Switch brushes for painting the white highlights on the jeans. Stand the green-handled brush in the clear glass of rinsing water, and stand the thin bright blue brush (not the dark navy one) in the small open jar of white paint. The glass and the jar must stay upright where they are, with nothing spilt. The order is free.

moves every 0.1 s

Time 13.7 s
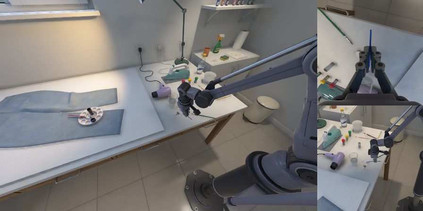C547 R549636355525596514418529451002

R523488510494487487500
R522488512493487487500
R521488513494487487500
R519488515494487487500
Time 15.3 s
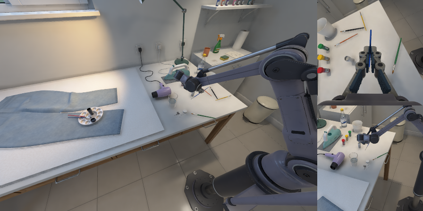C547 R578617393576560525509528404002

R508492538494486487500
R507493540494486487500
R506493542494487488500
R504494544494487488500
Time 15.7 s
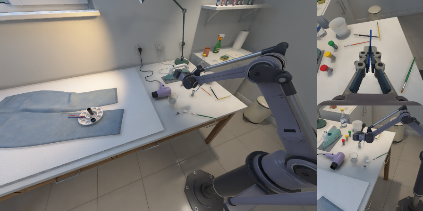C547 R581613410580548535531515406002

R502495546494486487500
R500496542495487488500
R500497534496490491500
R500498522498493495500
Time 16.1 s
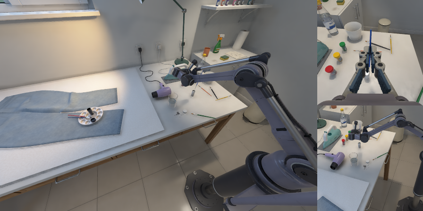C547 R581612426581539544547502412002

R500499510
R499500502500499500500
hold
hold
hold
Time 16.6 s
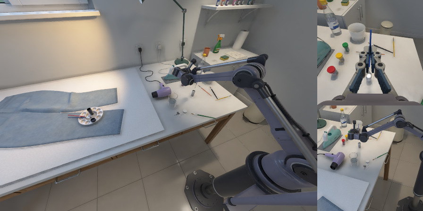C547 R581611430580537547551499414002

R501507500
R501515500
R501519500
R500520500
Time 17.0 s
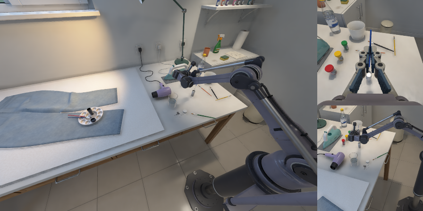C547 R581616430580537547551499414002

R500521500
R499523500
R498522500
R498520499
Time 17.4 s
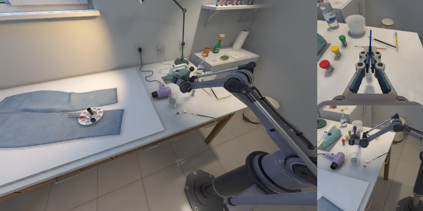C547 R581626430580537547551499414002

R499515499
R499509499
hold
hold
